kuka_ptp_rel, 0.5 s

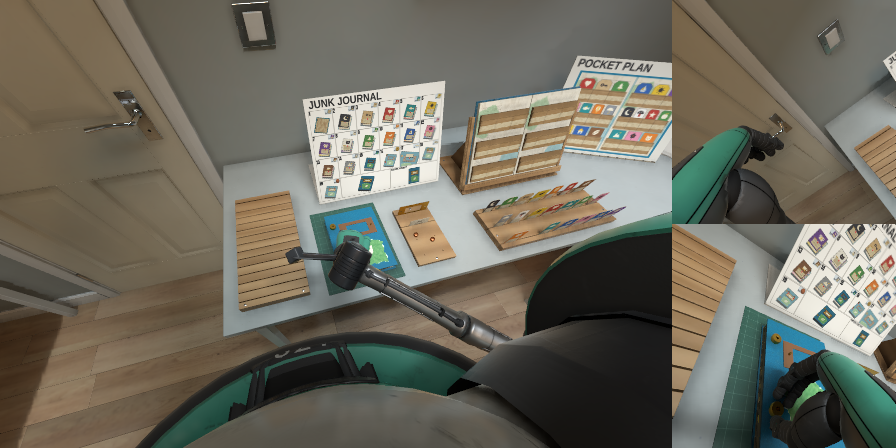R joints -3 25 -43 122 -20 -88 68, 338 -109 20, 0 -1 -100, 93 -37 0, 15, tips 13 32 124, 24 64 125, 6 61 123, -10 43 56, -22 42 51. L joints 104 70 -57 116 86 -102 43, 406 274 507, 0 0 -100, -100 0 0, 96, tips 15 12 123, 21 -106 124, 4 -106 125, -13 -107 122, -28 -104 102. Torso joints 359. Base. Head -14 54. Camera 83 -18 579, 54 -14 -83, -25 -97 1

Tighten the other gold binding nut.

R: PTP_REL {A1 11.73, A2 24.84, A3 -4.68, A4 0.55, A5 42.74, A6 34.24, A7 -43.50}
R: GRIP(20.4)
R: SET_thumb({thumb_x 1.1, thumb_y -3.3, thumb_z 1.0})
R: SET_index({index_x 0.0, index_y 2.3, index_z 0.0})
R: SET_middle({middle_x 0.0, middle_y 3.9, middle_z 2.3})
R: SET_ring({ring_x 0.5, ring_y -2.7, ring_z 8.2})
R: SET_little({little_x 0.2, little_y -1.9, little_z 6.4})
L: PTP_REL {A1 0.09, A2 -0.10, A3 0.03, A4 -0.15, A5 0.01, A6 -0.10, A7 -0.05}
SET_torso({t1 -0.8})
